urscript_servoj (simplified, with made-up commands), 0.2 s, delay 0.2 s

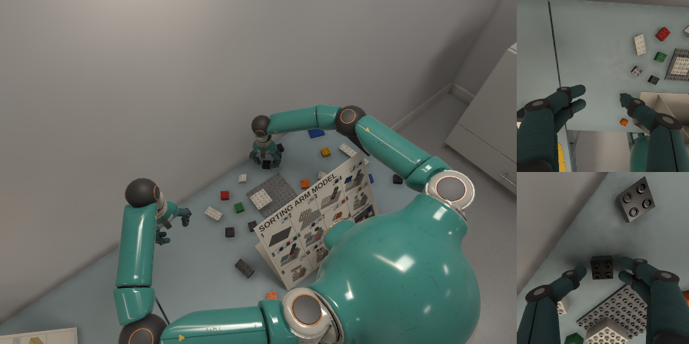R joints 105 26 -101 51 -71 70 -2, 605 -57 827, 0 0 -100, -70 -71 0, 46, tips 0 -32 146, 12 31 147, -12 30 147. L joints 101 89 -68 99 -74 99 -55, 464 365 1064, 0 0 -100, -1 -100 0, 49, tips 0 34 145, 12 -32 146, -12 -32 146. Torso joints 451. Base. Camera 4 304 1932, 46 -24 -86, -59 -80 -9
right: servoj([1.8337, 0.4505, -1.7568, 0.8826, -1.2407, 1.2177, -0.0391])
right: rq_move(163)
right: set_thumb([0.000, -0.032, 0.146])
right: set_index([0.012, 0.031, 0.147])
right: set_middle([-0.012, 0.030, 0.147])
left: servoj([1.7582, 1.5527, -1.1808, 1.7265, -1.2999, 1.7235, -0.9669])
left: rq_move(156)
left: set_thumb([0.000, 0.034, 0.145])
left: set_index([0.012, -0.032, 0.146])
left: set_middle([-0.012, -0.032, 0.146])
set_torso([0.451])
set_base([0.000, 0.000, 0.0000])

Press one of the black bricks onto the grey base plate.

right: servoj([1.8309, 0.4477, -1.7572, 0.8786, -1.2418, 1.2161, -0.0405])
right: rq_move(183)
right: set_thumb([0.000, -0.028, 0.146])
right: set_index([0.012, 0.026, 0.147])
right: set_middle([-0.012, 0.026, 0.147])
left: rq_move(155)
left: set_index([0.012, -0.033, 0.146])
left: set_middle([-0.012, -0.033, 0.146])
